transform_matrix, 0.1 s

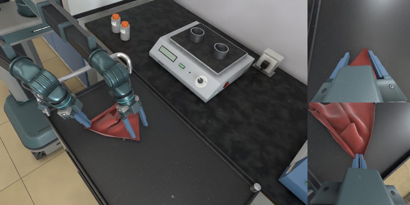R 721 56 877, 28 29 -91, 71 -70 0, 2. L 867 195 886, 48 8 -87, 16 -99 0, 60. Camera 1148 -78 1580, -39 46 -79, 66 74 11
right matrix: 0.642 0.712 0.283 0.721 0.649 -0.702 0.292 0.056 0.407 -0.004 -0.913 0.877; gripper: 0.002
left matrix: 0.864 0.158 0.479 0.867 0.138 -0.988 0.076 0.195 0.485 0.001 -0.875 0.886; gripper: 0.060

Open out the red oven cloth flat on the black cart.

right matrix: 0.642 0.712 0.284 0.721 0.649 -0.702 0.292 0.056 0.408 -0.003 -0.913 0.877; gripper: 0.000
left matrix: 0.882 0.157 0.444 0.872 0.142 -0.988 0.067 0.179 0.449 0.004 -0.894 0.882; gripper: 0.067
